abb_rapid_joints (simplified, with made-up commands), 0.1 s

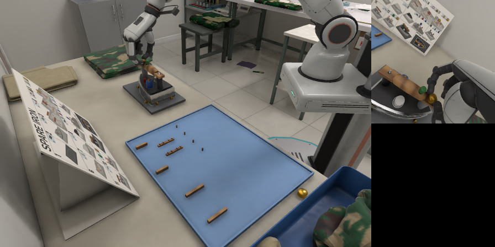R joints 8 42 71 23 55 -84, 801 8 130, 0 0 -100, 76 64 0, 0, tips 9 52 154, 39 79 156, 9 63 98, -14 59 88, -31 58 79. Torso joints 466. Base. Camera 537 955 551, 7 -79 -61, -100 -8 -2
MoveAbsJ [8.4,41.7,71.0,23.2,55.5,-84.5], v10, fine, tool0;
g_MoveTo 0.0;
Set_thumb [9.1,52.1,154.0];
Set_index [38.9,79.4,156.5];
Set_middle [9.3,63.4,98.5];
Set_ring [-13.8,59.2,87.7];
Set_little [-30.8,57.8,79.4];
Set_torso [466.0];
Set_base [0.0,0.0,0.0];

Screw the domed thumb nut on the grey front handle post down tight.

MoveAbsJ [8.4,41.7,71.2,23.3,55.4,-84.7], v20, fine, tool0;
Set_thumb [14.4,55.3,152.8];
Set_index [34.9,75.4,154.5];
Set_middle [9.3,63.4,98.6];
Set_ring [-13.9,59.1,87.1];
Set_little [-30.5,57.8,79.5];
Set_base [0.1,0.1,0.0];
